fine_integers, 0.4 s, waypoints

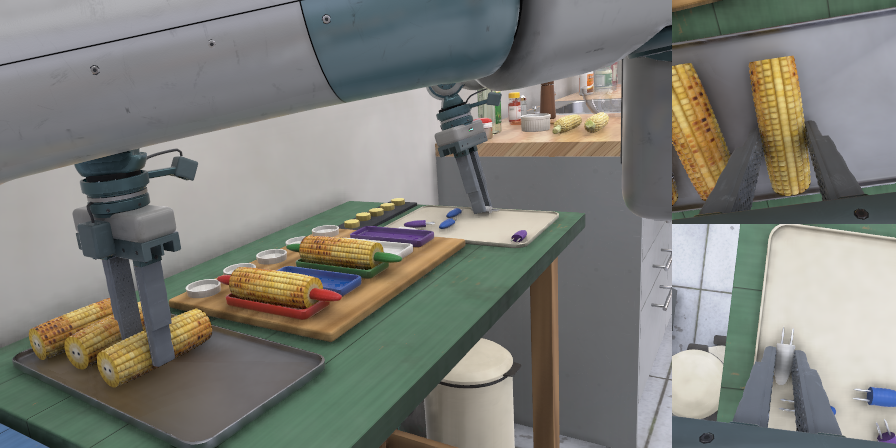R 491 -478 21, -26 0 -97, 2 100 0, 18. L 594 267 30, 0 0 -100, -100 6 0, 44. Base. Camera 23 654 321, 57 -78 -25, -82 -57 -10
49058,-47775,2123,-315,-28801,10,1809,59403,26709,3036,21526,-22845,-49,4432,0,0,0

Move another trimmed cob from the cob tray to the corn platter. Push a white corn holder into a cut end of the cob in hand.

49279,-42392,8400,6596,-28119,885,9,60554,20413,8754,18424,-25400,-63,3423,3,5,-1
